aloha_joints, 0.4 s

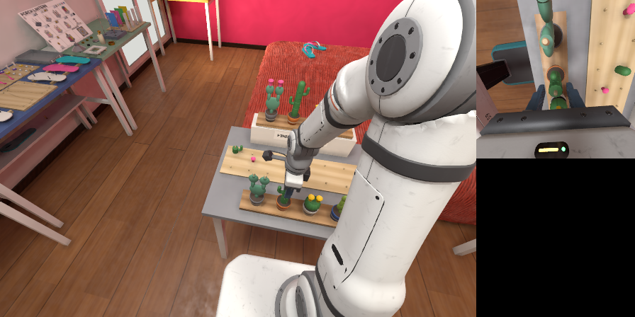R joints -10 14 138 -1 28 103, 395 55 141, 0 -1 -100, 100 -5 0, 43. Torso joints 505. Base. Camera -1 162 752, 63 10 -77, 16 -99 0
[-0.167, 0.245, 2.410, -0.011, 0.489, 1.796, 0.39, 0.505, 0.000, 0.000, 0.000]

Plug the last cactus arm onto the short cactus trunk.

[-0.167, 0.185, 2.372, -0.009, 0.587, 1.794, 0.39, 0.505, 0.000, 0.000, 0.000]
